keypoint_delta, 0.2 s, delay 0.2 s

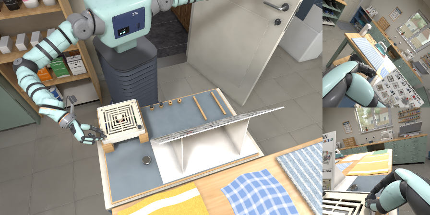R -238 654 352, 82 56 15, 17 0 -98, 7, tips 13 24 105, 13 49 107, 6 37 62. L 377 351 897, -60 10 -80, -76 -40 52, 81, tips 13 10 103, 18 -89 104, 3 -89 105. Base. Camera 1630, 0 80 60, 100 1 0

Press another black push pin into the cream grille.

R500500500501500494499500507t501514496i502487494m500500496 L500500500 B500500500
